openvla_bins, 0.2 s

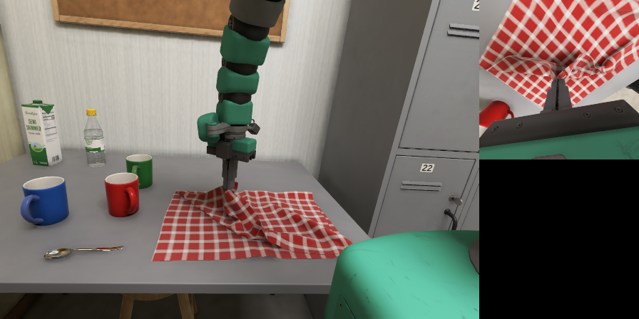R -27 61 623, -8 95 30, 89 20 -41, 2. Camera 362, 8 -95 -31

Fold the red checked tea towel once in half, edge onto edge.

121 128 119 147 146 122 0
